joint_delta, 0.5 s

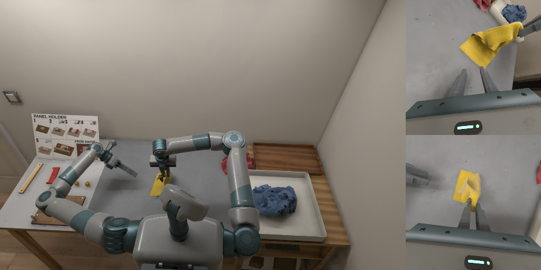R joints 104 -1 -92 101 -86 87 -82, 502 139 193, 16 0 -99, 5 -100 0, 14. L joints 57 66 -57 91 -58 80 -25, 563 344 101, -6 -73 -69, -66 -49 57, 40. Torso joints 654. Base. Camera -355 -85 1349, 71 2 -70, 5 -100 2

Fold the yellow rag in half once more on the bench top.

R544532539514546534493493 L409550543504637462216500
